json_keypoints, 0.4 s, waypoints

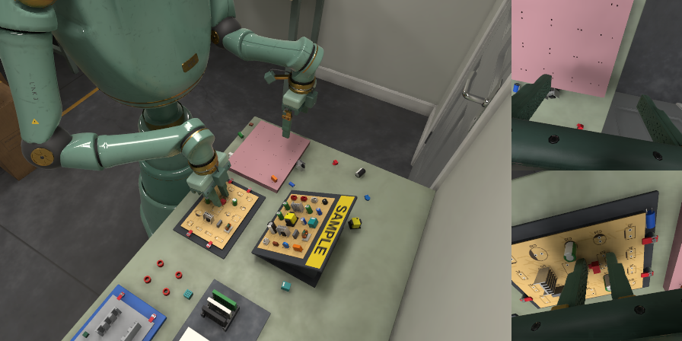R 322 -160 828, 24 4 -97, -1 100 3, 25. L 389 134 897, 0 0 -100, 0 100 0, 110. Base. Camera 650 -555 1585, -30 54 -79, 86 51 1
{"right": {"points": [293.4, -164.8, 944.6, 322.5, -182.9, 827.4, 321.9, -137.8, 829.0]}, "left": {"points": [389.0, 134.4, 1017.0, 388.9, 199.5, 897.1, 388.9, 69.5, 897.0]}, "base": [0.0, 0.0, 0.000]}

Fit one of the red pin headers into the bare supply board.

{"right": {"points": [293.8, -165.1, 956.2, 322.8, -183.4, 839.0, 322.2, -138.2, 840.6]}, "left": {"points": [389.2, 134.5, 1017.2, 389.1, 199.6, 897.2, 389.1, 69.6, 897.2]}}
